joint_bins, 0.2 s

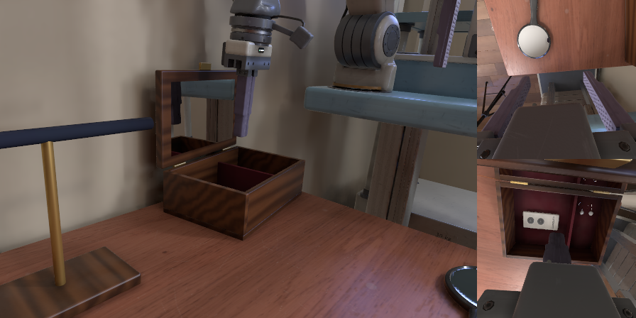R joints 8 16 131 -6 32 76, 593 -243 132, 1 -5 -100, -98 -19 1, 0. L joints -24 -3 124 0 59 24, 542 66 262, 0 0 -100, 0 -100 0, 80. Torso joints 655. Camera 1026 130 249, -73 -63 -28, -67 74 6

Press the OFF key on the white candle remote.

130 135 130 133 120 122 0 128 128 128 128 128 128 255 128
